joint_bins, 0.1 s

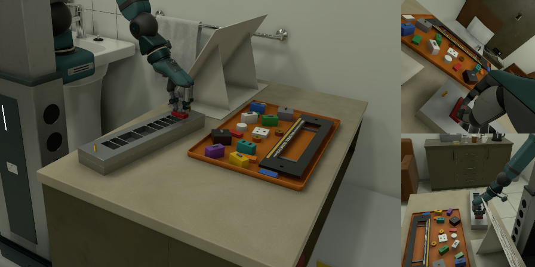R joints 95 20 127 -5 3, 32 -490 64, 3 -1 -100, -14 -99 1, 4, tips 15 32 124, 16 58 124, 7 44 73. Torso joints 559. Base. Camera -858 -1008 475, 81 41 -43, 48 -88 6

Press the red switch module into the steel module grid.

128 129 128 127 128 0 127 124 129 127 132 129 128 128 126 128 128 128 128
